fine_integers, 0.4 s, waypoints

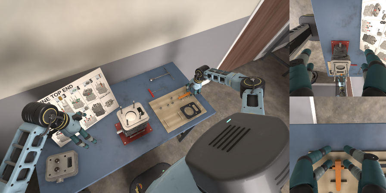R 481 -478 17, 0 -1 -100, -100 0 0, 26, tips 18 -21 131, 19 20 131, -19 20 131, -19 -21 131. L 415 255 304, 0 -31 -95, 100 1 -1, 112, tips 19 67 131, 19 -66 131, -19 -66 131, -19 66 131. Base. Camera 117 174 923, 45 -30 -84, -48 -88 6
48123,-47754,1701,22251,-22159,110,2556,1843,-2134,13060,1857,2042,13097,-1857,2033,13089,-1857,-2061,13091,41475,25535,30421,20434,20658,-3276,11170,1855,6657,13142,1857,-6605,13101,-1857,-6603,13102,-1857,6608,13100,0,0,0

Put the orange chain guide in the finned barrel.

48258,-47790,1754,22254,-22157,109,2563,1842,-2090,13094,1857,2110,13090,-1857,2106,13081,-1857,-2079,13134,41484,25550,30389,20432,20657,-3281,11116,1855,6653,13145,1857,-6597,13108,-1857,-6594,13108,-1857,6599,13107,-49,-12,-6
